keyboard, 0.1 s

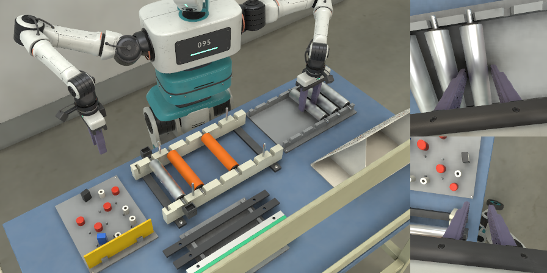R -373 1089 966, 0 100 0, -56 0 83, 39. L 378 1222 1282, 0 100 0, -83 0 -56, 52. Base. Camera 1248, -2 74 68, 100 2 0

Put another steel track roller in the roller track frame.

L> x22
